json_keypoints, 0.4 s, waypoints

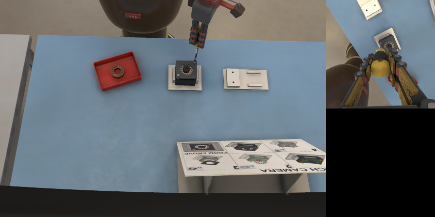R 392 252 236, 0 0 -100, 95 -30 0, 30. Base. Camera 934 202 1029, -35 -3 -94, -13 99 1
{"arm": {"points": [393.0, 251.6, 356.3, 368.6, 259.5, 236.4, 416.4, 244.3, 236.2]}, "base": [0.0, 0.0, 0.000]}

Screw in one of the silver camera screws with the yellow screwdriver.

{"arm": {"points": [398.3, 247.1, 366.3, 389.2, 241.6, 246.3, 406.4, 251.8, 246.2]}, "base": [-0.1, 0.0, 0.000]}
